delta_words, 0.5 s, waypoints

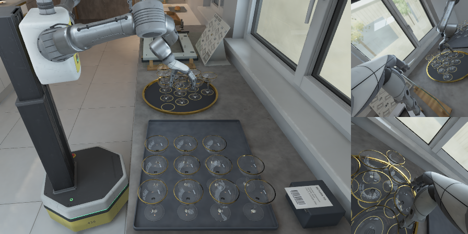R 34 591 1115, 0 100 0, 100 0 -6, 95, tips 10 -5 134, 25 106 135, 7 107 135, -11 107 131. L -226 320 1595, 28 95 -13, -87 31 38, 104, tips 9 10 133, 25 -112 135, 6 -113 135, -11 -113 131. Base. Camera 704, 0 58 81, 100 0 0

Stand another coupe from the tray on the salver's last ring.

R right 1 up 36 near 4 tipaway 0 open 1t500500500i500500500m500500500r500501500 L right 0i500500500m500500500 B500500500
